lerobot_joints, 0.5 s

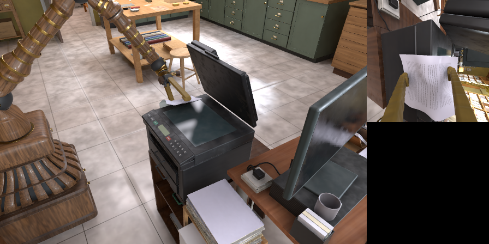R joints 9 45 102 -81 61 44, 878 -424 816, 1 -88 -47, 14 -47 87, 140. Camera 311 -1480 1585, 38 71 -59, 87 -49 -3
{"j1.pos": 9.5, "j2.pos": 44.6, "j3.pos": 102.2, "j4.pos": -81.3, "j5.pos": 61.4, "j6.pos": 44.1, "grip.pos": 100}

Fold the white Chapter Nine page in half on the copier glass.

{"j1.pos": 11.4, "j2.pos": 42.8, "j3.pos": 102.1, "j4.pos": -77.2, "j5.pos": 55.9, "j6.pos": 44.4, "grip.pos": 100}
